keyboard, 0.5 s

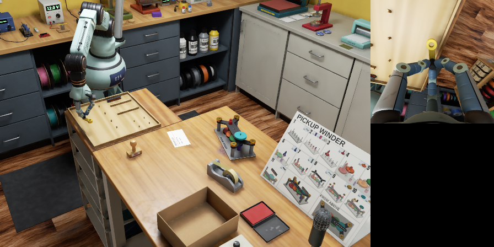R -464 925 1443, -1 100 -2, -93 -2 -38, 10, tips 0 -13 146, 11 7 146, -11 7 145. Base. Camera 1824, 0 56 83, 100 -1 0

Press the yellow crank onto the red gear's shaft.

> a20 r15 w22 q19 x10
